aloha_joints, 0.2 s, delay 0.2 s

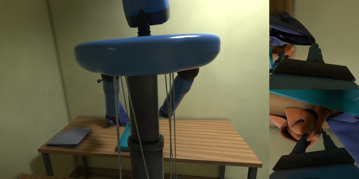R joints -36 27 57 -8 -37 10, 640 166 83, 65 37 -67, -50 87 0, 55. L joints 25 21 130 13 -97 -102, 578 391 408, 80 13 -58, 58 1 81, 1. Torso joints 720. Base. Camera -842 -113 746, 95 20 -25, 19 -98 -7
[0.431, 0.364, 2.272, 0.219, -1.698, -1.785, 0.01, -0.626, 0.476, 1.003, -0.136, -0.644, 0.178, 0.58, 0.720, 0.000, 0.000, 0.000]

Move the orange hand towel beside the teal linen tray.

[0.432, 0.364, 2.280, 0.218, -1.698, -1.789, 0.00, -0.629, 0.437, 1.096, -0.130, -0.694, 0.173, 0.58, 0.720, 0.000, 0.000, 0.000]
